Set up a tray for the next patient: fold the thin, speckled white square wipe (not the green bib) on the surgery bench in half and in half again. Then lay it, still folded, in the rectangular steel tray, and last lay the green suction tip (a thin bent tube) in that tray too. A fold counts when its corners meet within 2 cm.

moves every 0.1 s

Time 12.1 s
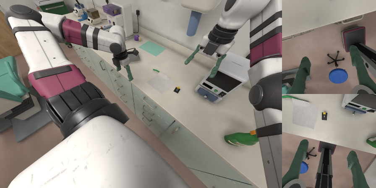C557 R561569324500600500569500428100e561532266 L473601348500600500569500427100e419527324

L500500500500500500495
R502500499 L504502503501500498500
R506500499500501500500 L509506509502500494486
R512500498500503500500 L515511515502500489500
R518499496500504500500 L521515521503500486475
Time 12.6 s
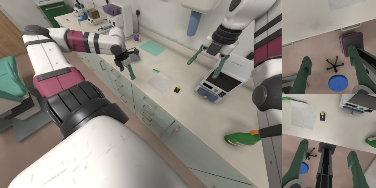C557 R565569323500600500567500426100e563532266 L478605353512599503568494427090e417538325

R524500495500505500500 L526517525505500484500
R528501494500506500500 L529518526505500483475
R531500492500507500500 L532518527505500485500
R531500490500507500500 L537519527504500490480
R528500490500506500500 L542520524502499497500
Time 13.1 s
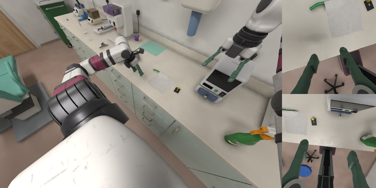C557 R580569319500600500558500418100e572532263 L496615368536593508565481427052e426574325

R525501492500505500500 L545519520500499504482
R520500494500504500500 L545516515498500511500
R513500495499503500500 L543514510497500515486
R506500496 L539511507497500517500
L535509505497500517490
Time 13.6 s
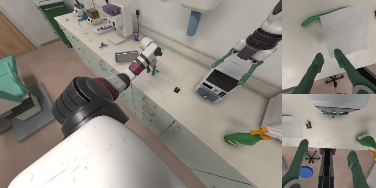C557 R588569316500600500553500415100e575532260 L519624375514599502568492427027e473591326

R499499499 L529507504498500515500
L520505503499500511500
R499500500500501500500 L511502503500500506500
L504500502
hold
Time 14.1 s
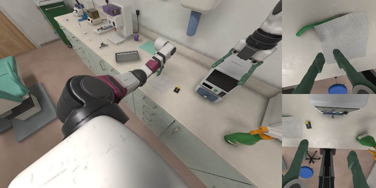C557 R588569316500600500553500415100e575532260 L527626376500600499569499427023e494584326

hold
L499500500
hold
L500500500
hold
hold
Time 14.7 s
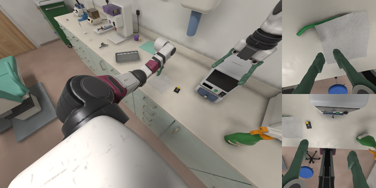C557 R588569316500600500553500415100e575532260 L527626376501600500569500427023e494584326

L499502500
L499511500
L500522500500501501500
R501500500 L501528500
L501528500
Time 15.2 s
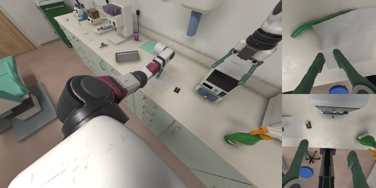C557 R588569316500600500553500415100e576532260 L527634376500600500568500427023e495585324

L500522500
L500514499
L500506499
hold
hold
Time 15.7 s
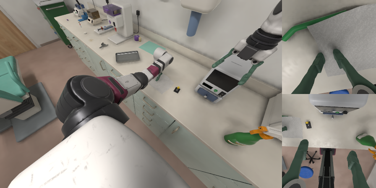C557 R588569316500600500553500415100e576532261 L527640376500600501568501427023e496586324

hold
L501503500499500500490
L501503499499500500490
L501503499500500499490
L501503499
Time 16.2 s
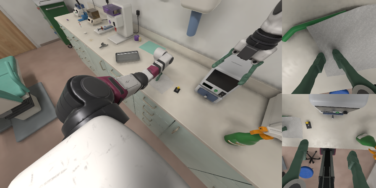C557 R588569316500600500553500415100e576532260 L527640376500600501568500427016e496587323

L501502498499500500492
L501502498499500500493
L501502498499500500493
L501501499501500501494
L500497501506500505500
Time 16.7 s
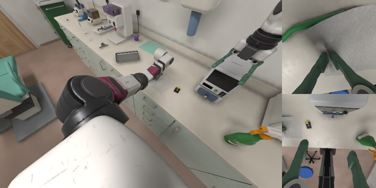C557 R588569316500600500553500415100e576532260 L528641375499600501568501427003e496587322

L499491501511500510495
L500489498513500513500
L503490496514500513500
L505490495514500513500
L506491494514500514500
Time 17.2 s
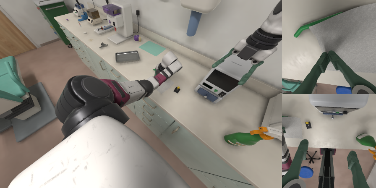C557 R588569316500600500553500415100e575532260 L529636374478594525564533431000e503591314

L507493493514500514500
R500500500 L507494491514500513500
L508494490514500513500
L509494490514500513500
L510495490514500513500
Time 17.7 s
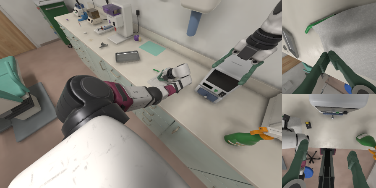C557 R588569316500600500553500415100e576532260 L533632369456576548552565444000e512591303

L510497489512500512500
L510499489
L510501489500500500500
L510502489497500497500
L509503489496500496500
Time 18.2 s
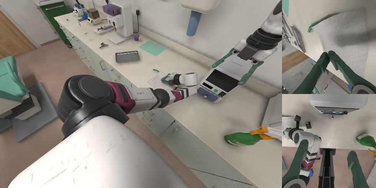C557 R588569316500600500553500415100e575532260 L538631364449567554545574451000e518587298

L509504490497500496500
L509506491497500497500
L508506492496500497500
L507507493496500497500
L505507494497500497500
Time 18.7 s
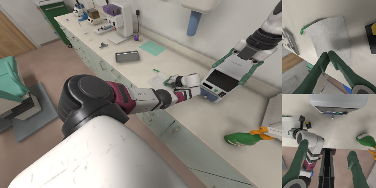C557 R588569316500600500553500415100e576532260 L543634359454573550550568446000e520586297

L504508495497500497500
L503508496496500496500
L502507498497500497500
L500505499498500498500
hold
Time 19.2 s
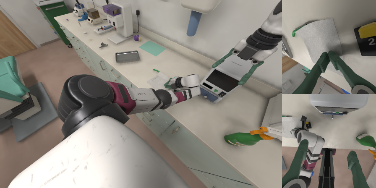C557 R588569316500600500553500415100e576532260 L545639356458579545554562442000e520586297

L500500500
hold
hold
L500499500498500498510
L500497500495500495514
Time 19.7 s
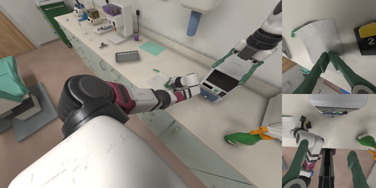C557 R588569316500600500553500415100e576532260 L545638357460581543555559441000e519587297

L501496499492500492500
L501495498489500490524
L501495498487500489500
L501496499487500489500
L501499499487500488500
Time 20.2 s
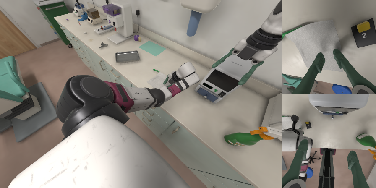C557 R588569316500600500553500415100e576532260 L546636356478595524564532430024e514590301

L501501498487500488500
L501502498487500488500
L501503498488500489500
L501504499490500491500
L501506499492499493500
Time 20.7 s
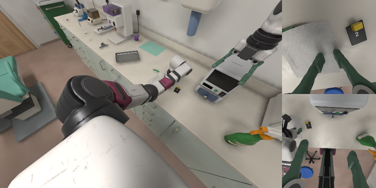C557 R588569316500600500553500415100e576532260 L546638355498600503568503426024e507591308

L501508499496499496500
L500509500
L500506499
hold
L497503497
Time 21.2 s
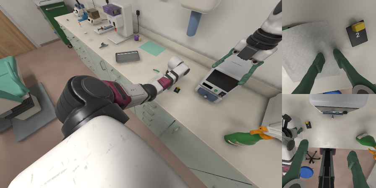C557 R588569316500600500553500415100e576532260 L546640355500600501568500427024e506592310

L494503494
L491503492
L491503492
L491503492
L492503493
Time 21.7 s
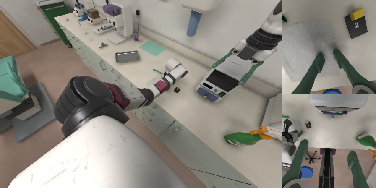C557 R588569316500600500553500415100e576532260 L542640351501600501568500427024e503597306

L495503495
hold
hold
L499503500499500500490
L498503500499500500490
L498503501500500501490
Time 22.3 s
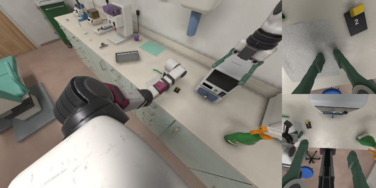C557 R588569316500600500553500415100e576532260 L542640350501600500568500427024e501598306

hold
L499503501500500500490
L498502501500500500492
L498502501500500500493
L499502501499500499493
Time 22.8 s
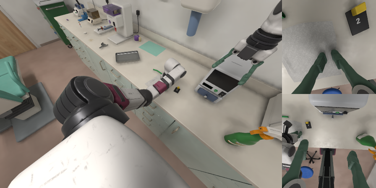C557 R588569316500600500553500415100e576532260 L541640351501600500568500427014e501598306

L500497500494500495493
L501492500490500490495
L499490502488500487500
L497490504487500486500
L495490506487500486500
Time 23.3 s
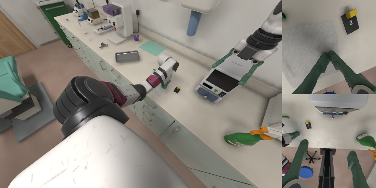C557 R588569316500600500553500415100e576532260 L541637351518597483565475429000e492597314

L495490507488500488500
L497494504493500492500
L499498501
hold
hold
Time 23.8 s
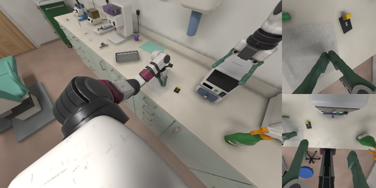C557 R588569316500600500553500415100e576532260 L539634353530591472561459432000e486595320

L500500499501500502529
L501501499503500504500
L502503498506501507500
L503503496509501509500
L503503495510501510500
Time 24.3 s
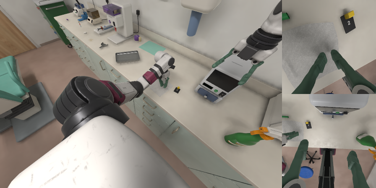C557 R588569316500600500553500415100e576532260 L540635352521596480564471429017e491596316

L503503494511501511500
L503504494511501511500
L503504495510501510500
L502505497507501508500
L501507498505501505500
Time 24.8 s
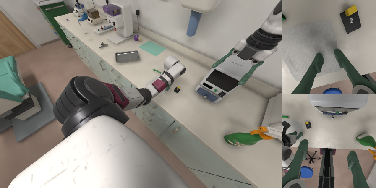C557 R588569316500600500553500415100e576532260 L541638350502600498566497425029e501598307

L500509499
L499509499501500501500
L500505499
L500503499
L500503500
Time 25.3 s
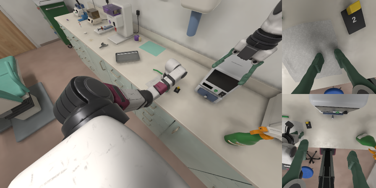C557 R588569316500600500553500415100e576532260 L542640350500600501565500424029e502598305

hold
L500503500499500500492
hold
L499503501500500500490
hold
R500500501 L499503501499500500490
L499502501499500500490
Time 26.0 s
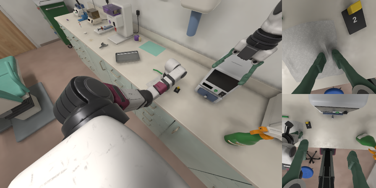C557 R588569316500600500553500415100e576532260 L541640350500600500565500424017e501598305

L499502501500500500491
L498502501500500500494
hold
L499501501500500500495
hold
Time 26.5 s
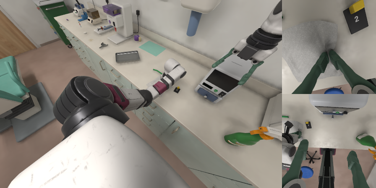C557 R588569316500600500553500415100e576532260 L541641350500600500565500424002e501598305

L500501500
hold
hold
hold
hold
L500496501494500495500
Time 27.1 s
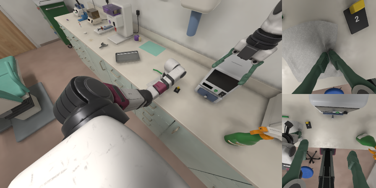C557 R588569316500600500553500415100e576532260 L541641350500600500565500424002e501598305

L500491502488499489500
L498489503486499486500
L497489504486499485500
L496489505486500486500
L496490506487500486500
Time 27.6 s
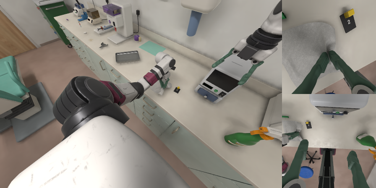C557 R588569316500600500553500415100e576532260 L540636352523594477562467429002e490596317

L495491507487499486500
L494492507486499486500
L493493509486499486500
L493494510487499486500
L492495510487499486500
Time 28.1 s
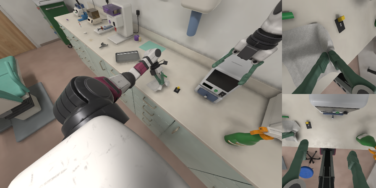C557 R588569316500600500553500415100e576532260 L537632356544579456552438441001e479589328

L492496511488499487500
L492497511
L492500510501500500500
L492502509504500503500
L492503509504500503500
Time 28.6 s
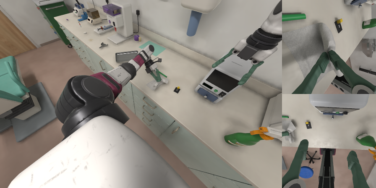C557 R588569316500600500553500415100e576532260 L532631362553567449544426449001e481580333

L492504509504500504500
L493506508504500504500
L494506508504500503500
L495507506503500503500
L496507505503501503500e513486502
